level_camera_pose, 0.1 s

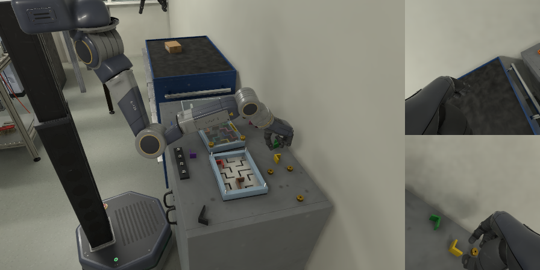R 255 565 693, 10 100 2, 97 -10 21, 11, tips 15 29 124, 15 65 126, 7 43 74, -10 40 66, -22 40 59. L -232 260 1324, 0 100 0, -90 0 -45, 96, tips 15 12 123, 21 -106 124, 4 -106 125, -13 -107 122, -28 -104 102. Base. Camera 643, 0 60 80, 100 0 0
R564641423510600502597490521011t500500500i500500500m500500500r500500500l500500500 L442565581500600500410500455096t500500500i500500500m500500500r500500500l500500500 B500500500

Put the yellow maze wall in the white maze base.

R566647424510599502597489521011l501499501
